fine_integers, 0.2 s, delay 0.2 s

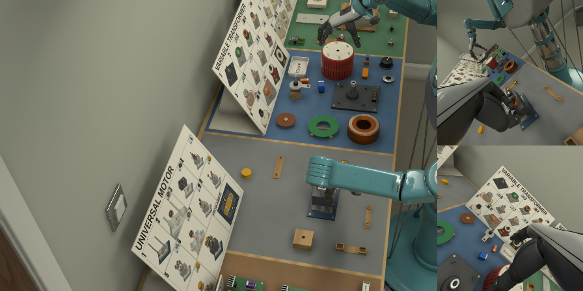R 419 -209 1048, 0 0 -100, 100 0 0, 96, tips 15 -12 123, 21 106 124, 4 106 125. L 364 372 1004, 0 1 -100, -1 100 1, 4, tips 15 -33 124, 16 -60 125, 7 -44 64. Base. Camera 262 1402 2280, 25 -65 -72, -96 -26 -10
41893,-20933,104831,22213,22209,-10,9600,1506,-1192,12311,2120,10562,12426,406,10615,12531,36448,37213,100429,-181,31401,81,436,1523,-3255,12409,1555,-6015,12515,689,-4368,6382,0,0,0

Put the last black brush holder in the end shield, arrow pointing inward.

41880,-20938,104837,22214,22214,0,9600,1501,-1189,12311,2123,10560,12426,403,10614,12531,40718,29965,102411,-184,31404,-10,0,1623,-4519,12017,1747,-4763,12111,689,-4467,6315,-1,0,0
